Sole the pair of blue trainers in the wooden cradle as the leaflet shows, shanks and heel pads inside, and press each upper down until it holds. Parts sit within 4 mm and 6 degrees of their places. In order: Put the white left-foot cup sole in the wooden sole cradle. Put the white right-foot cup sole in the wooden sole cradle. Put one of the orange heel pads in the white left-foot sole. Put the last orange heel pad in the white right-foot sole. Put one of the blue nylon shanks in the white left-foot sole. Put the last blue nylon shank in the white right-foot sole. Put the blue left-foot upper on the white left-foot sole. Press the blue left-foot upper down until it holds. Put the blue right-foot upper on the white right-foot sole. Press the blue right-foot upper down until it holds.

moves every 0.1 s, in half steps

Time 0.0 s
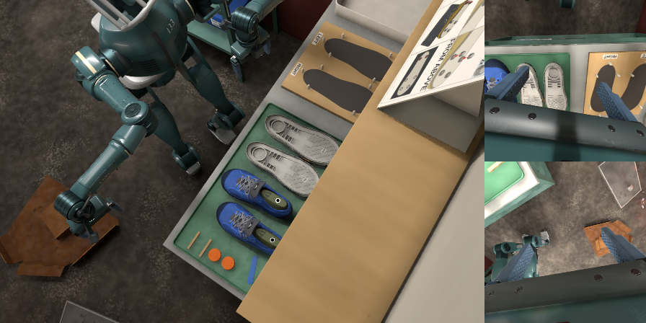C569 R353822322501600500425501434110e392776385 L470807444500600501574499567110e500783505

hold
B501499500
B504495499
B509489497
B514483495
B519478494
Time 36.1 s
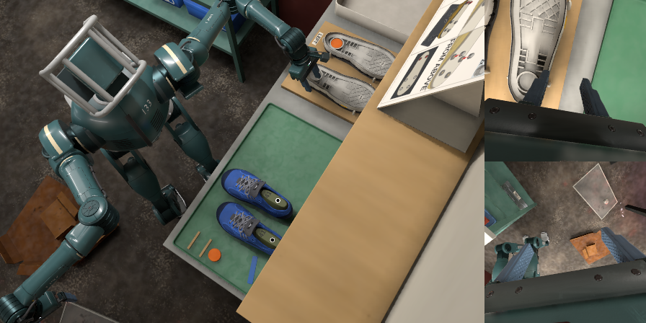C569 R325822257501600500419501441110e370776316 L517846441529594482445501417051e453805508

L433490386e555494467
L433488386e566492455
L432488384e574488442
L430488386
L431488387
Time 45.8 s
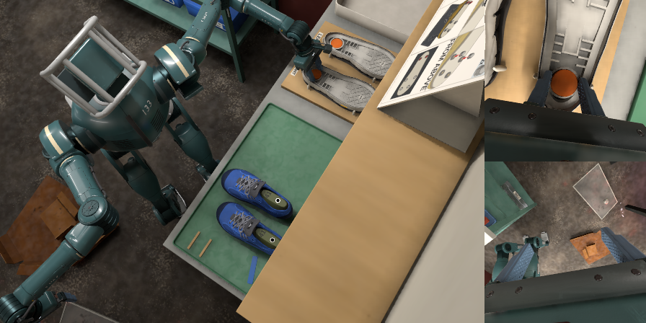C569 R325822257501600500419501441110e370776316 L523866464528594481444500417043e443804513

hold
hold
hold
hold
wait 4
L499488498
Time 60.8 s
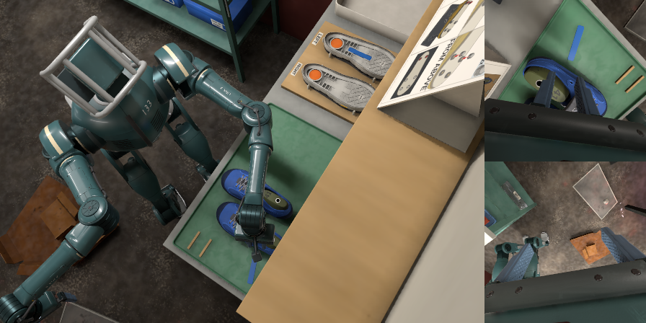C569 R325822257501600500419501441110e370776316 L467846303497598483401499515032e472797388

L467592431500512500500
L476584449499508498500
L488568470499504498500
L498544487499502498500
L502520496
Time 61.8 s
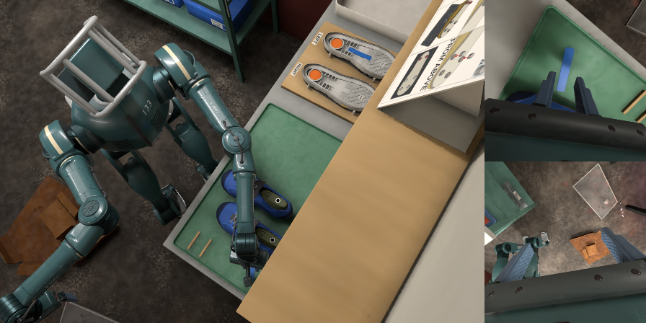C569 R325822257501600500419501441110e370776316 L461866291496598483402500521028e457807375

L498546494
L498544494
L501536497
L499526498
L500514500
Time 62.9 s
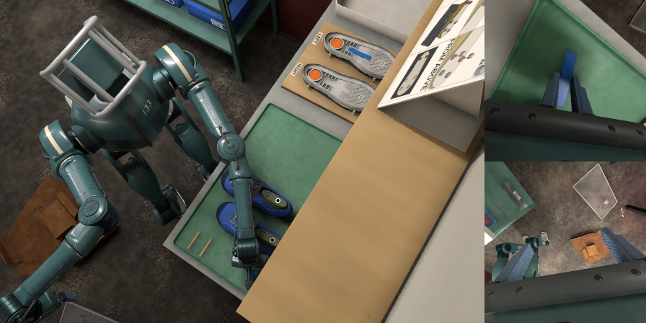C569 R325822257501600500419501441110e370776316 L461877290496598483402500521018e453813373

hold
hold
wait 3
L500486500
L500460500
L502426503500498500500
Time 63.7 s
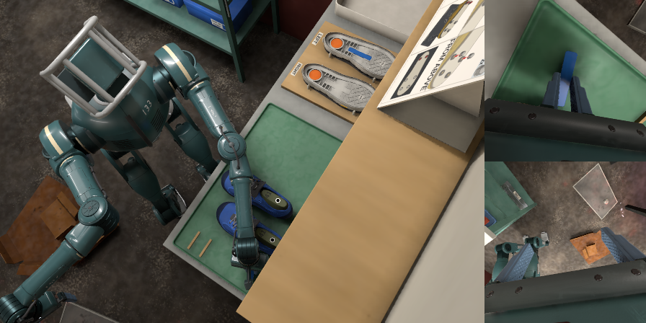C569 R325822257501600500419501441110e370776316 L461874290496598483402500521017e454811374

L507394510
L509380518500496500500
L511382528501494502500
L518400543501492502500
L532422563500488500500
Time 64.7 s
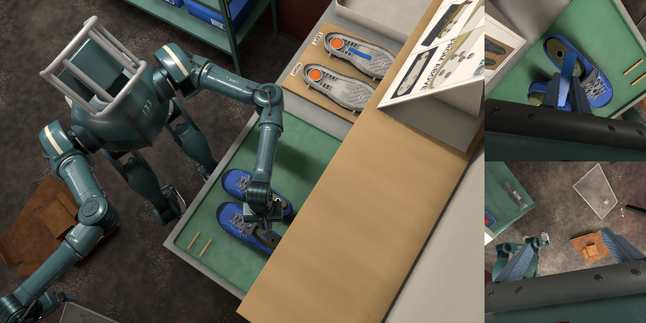C569 R325822257501600500419501441110e370776316 L477838322501598482400500497017e485794406

L560516621501474502500
L560518621503474501500
L560520621503474501500
L561522620501474502500
L561522620501474502500e502506616
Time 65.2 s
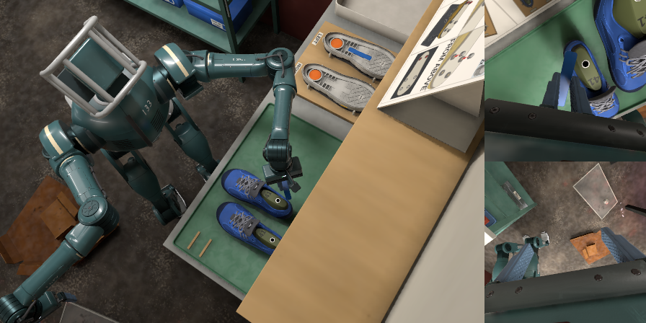C569 R325822257501600500419501441110e370776316 L493842354505598483403500474017e493798438

L561520620501474502500
L559520619500476500500
L559520619502476499500
L559520619502474499500
L560520618501474502500
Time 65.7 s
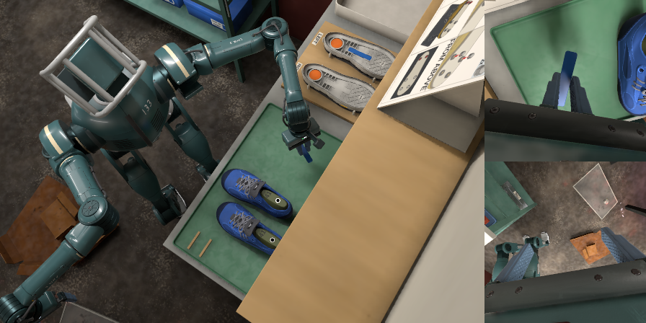C569 R325822257501600500419501441110e370776316 L509848386508598484412500452017e488800467

L560518618501476502500
L559518619500476500500
L559518619502474499500
L559520619502474499500
L559520619500474500500
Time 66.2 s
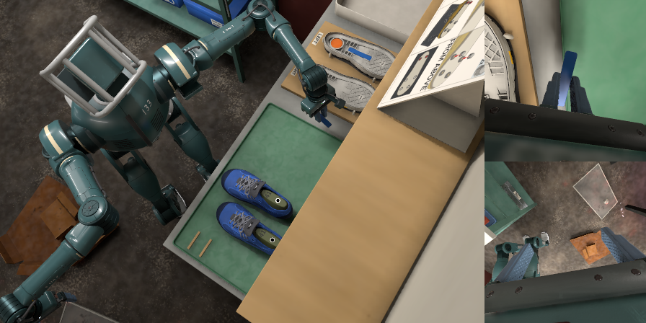C569 R325822257501600500419501441110e370776316 L525853417511598487425500433017e477800487

L559520619500476500500e466502543
L559518619500476500500e472504535
L554516608502478499500e480502525
L543514589502480499500e487500516
L530520561502486499500e493502507
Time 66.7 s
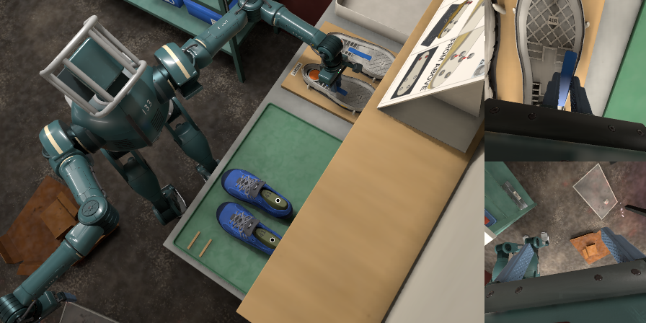C569 R325822257501600500419501441110e370776316 L538857444513599489440500420017e470800495

L520530537500492500500
L509528518500496500500
L504514507
hold
hold
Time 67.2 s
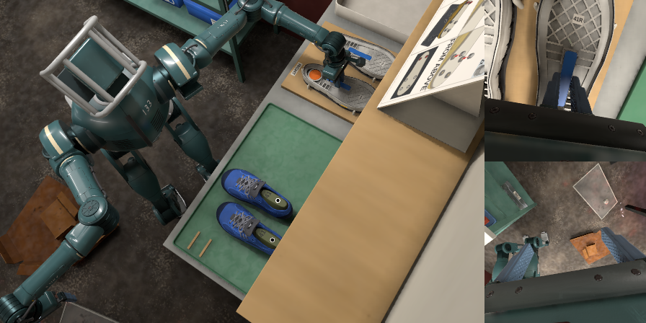C569 R325822257501600500419501441110e370776316 L542862452514598490444500417017e470801495

L499500498
L499506498
L499514498
L499518498
L500518500
L500516500
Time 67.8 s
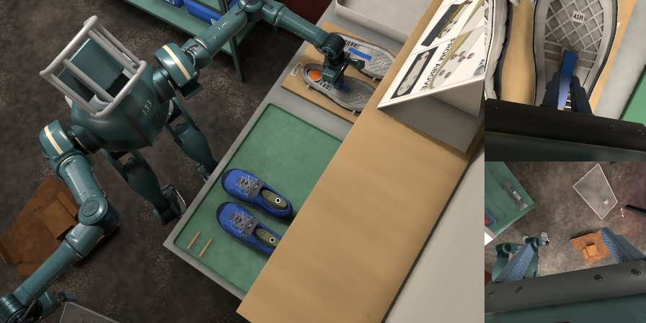C569 R325822257501600500419501441110e370776316 L542865451514599490444500417017e470801495

L500516500
L500512500
hold
hold
L500502500500500500515
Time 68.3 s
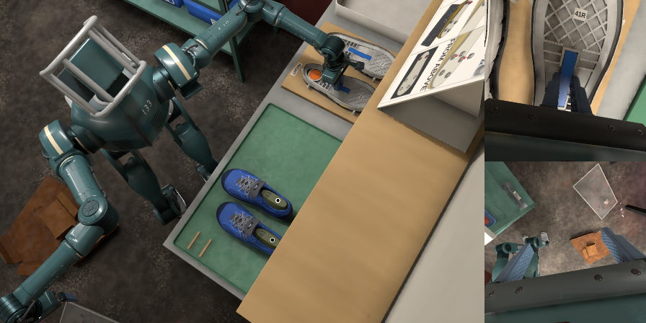C569 R325822257501600500419501441110e370776316 L542868451514598490444500417017e470801495

hold
hold
hold
hold
hold
L501498502
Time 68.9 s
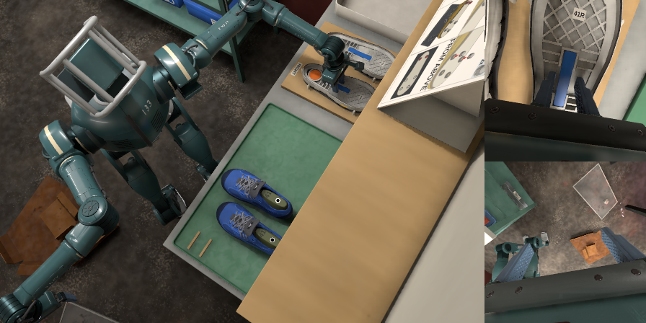C569 R325822257501600500419501441110e370776316 L542868451514598490444500417032e470801495

L501478502
L499452498500502500500
L493432486500508500500
L485430469500518500500
L473448448501532502500
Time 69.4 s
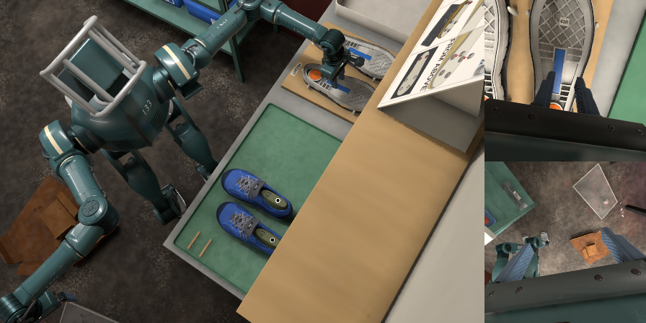C569 R325822257501600500419501441110e370776316 L540854447513598489437500422032e470800495

L463470429504546502500
L453482409504560502500
L446486395504570502500
L441488388504572502500
L441488388504572502500
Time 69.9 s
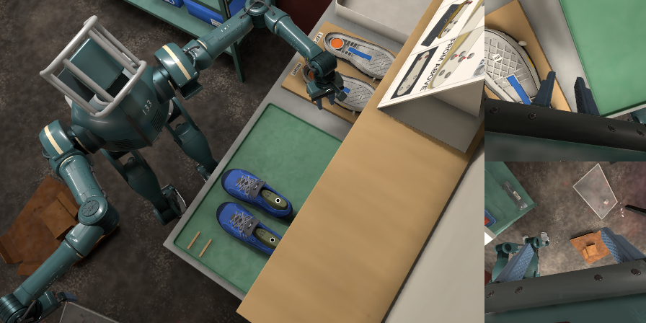C569 R325822257501600500419501441110e370776316 L526849421504599487404500470032e476800488

L441488388503574501500
L441488388503574501500
Re500498500 L441488391504572499500e540496426
L441488391504572499500e537490418
L442486390503574498500
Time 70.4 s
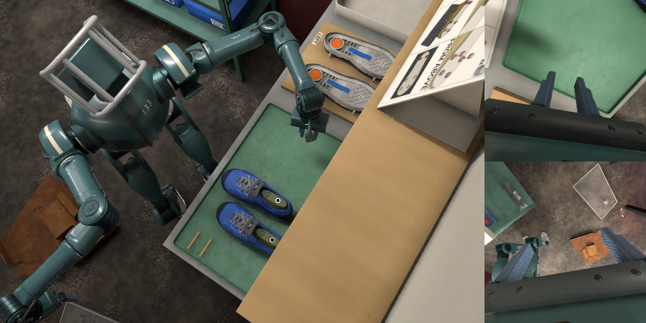C569 R325822257501600500419501441110e370776316 L510846392497600491407500537032e487800470

L443488391503574498500
L445488390503572498500
L443488391503572498500
L443488391502572496500
L445486390502572496500
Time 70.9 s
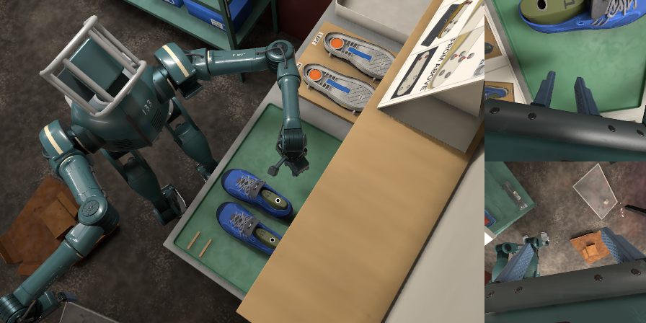C569 R325822257501600500419501441110e370776316 L495843363495600497451500587032e493798442

L445486390501572497500
L444488388499574496500e482484385
L445488390499574496500e472482384
L445486390499572496500e462484386
L446488392499570496500
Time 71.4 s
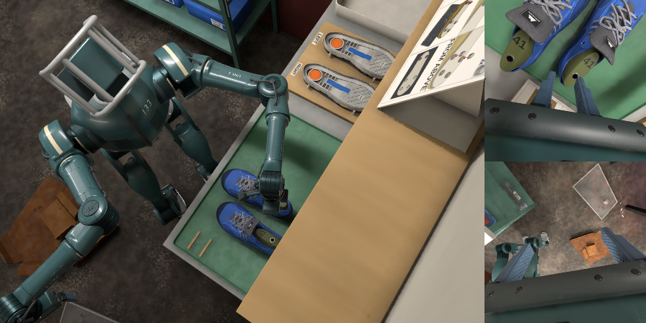C569 R325822257501600500419501441110e370776316 L480839334497600501517499599032e487795411

L450490397497568495500
L457494416497558495500
L467504435498544497500
L483520459497526499500
L490534478497514499500
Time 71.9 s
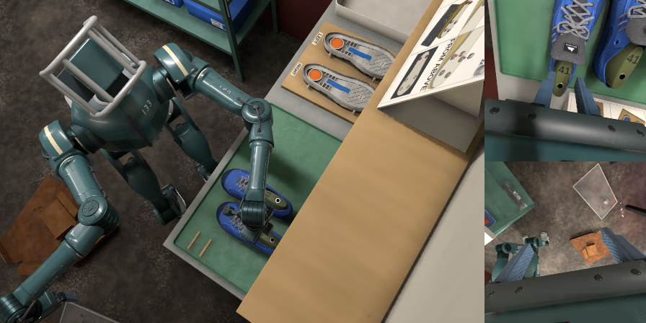C569 R325822257501600500419501441110e370776316 L471841316499600500554500584032e475794391

L497526492
L499510498
hold
hold
L507520496500500500540
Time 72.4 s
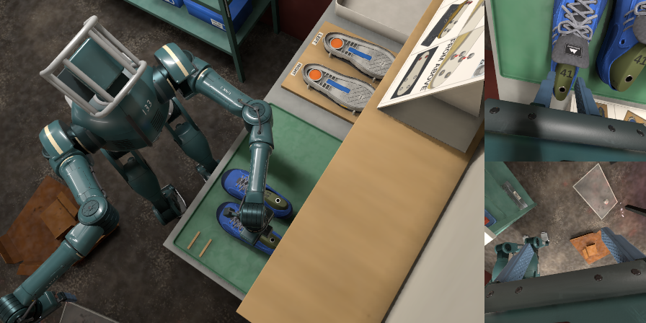C569 R325822257501600500419501441110e370776316 L471843315500600499556500583032e475795391

L510538493502500499540
L509546496502500499540
L505542497500500500540
L502542499500500500534
L502542499
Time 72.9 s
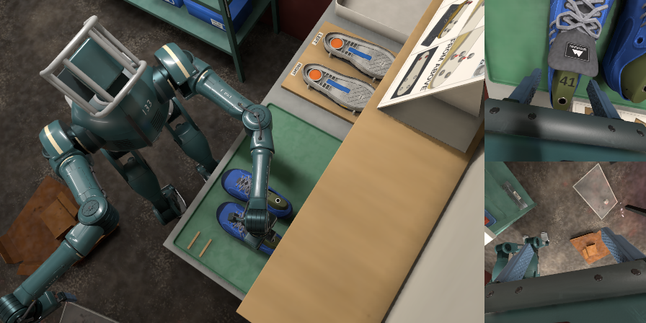C569 R325822257501600500419501441110e370776316 L473855314500600500556499583079e474800390

L500542500
L500540500
L500540500
L502540499
L500538500
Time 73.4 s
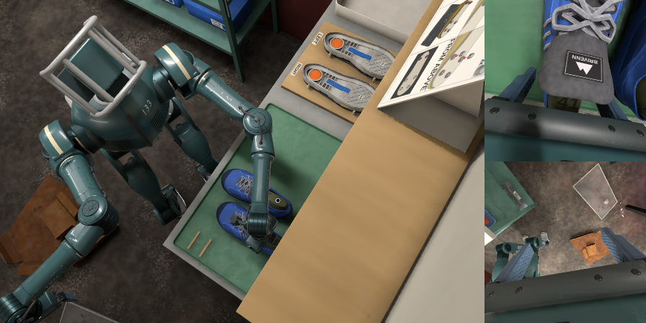C569 R325822257501600500419501441110e370776316 L473866314500600500556499583090e474806389

L500534500
L500528500
L500522500
L500512500
hold
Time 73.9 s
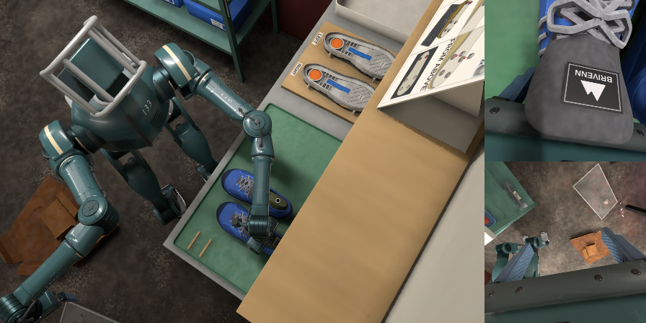C569 R325822257501600500419501441110e370776316 L473871314500600500556500583090e473809389

hold
L500500500500500500460
L500500500500500500460
L500500500500500500460
L500500500500500500460
L499500498498500501490
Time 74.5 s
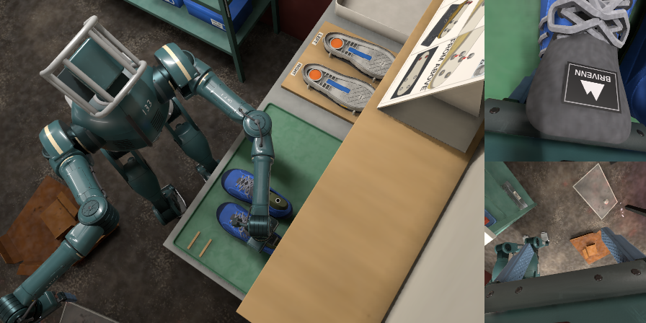C569 R325822257501600500419501441110e370776316 L473871315500600501556499583073e473809389

L499500498498500501490
L499500498500500500490
L499500498500500500490
L500500500500500500490
L500500500498500501490
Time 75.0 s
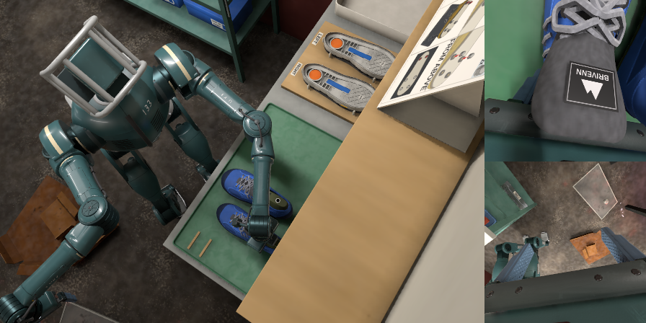C569 R325822257501600500419501441110e370776316 L473871314500600501556499583066e473809389

L500500500500500500490
L500500500500500500490
L500500500500500500490
L500500500498500501490
L500486500498500501490
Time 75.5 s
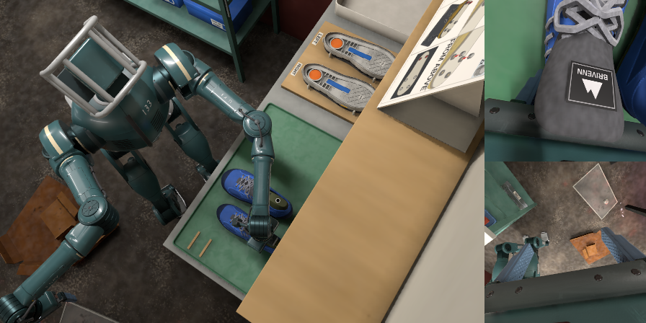C569 R325822257501600500419501441110e370776316 L473871314500600501556500583063e473809389

L500460500
L499418503500498500500
L502380511501494502500
L508362523501486502500
L513368539501478502500
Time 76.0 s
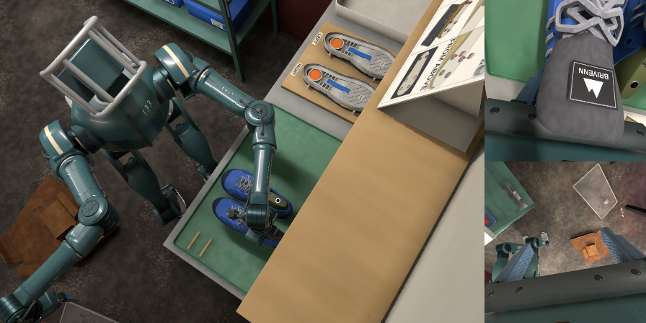C569 R325822257501600500419501441110e370776316 L474847318501600500550500587062e476799392

L521390558501468502500
L529418577501456504500
L538446595501446504500
L543472610501438504500
L548488621502432503500
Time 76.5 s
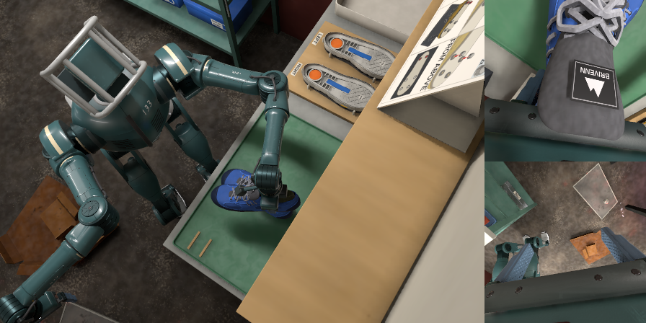C569 R325822257501600500419501441110e370776316 L484832341501600499505501600062e487792412

L550494628502428503500
L549496630501426504500
L549496630501426504500e513506626
L551496629501426504500e501506623
L551496629499426503500e491510623
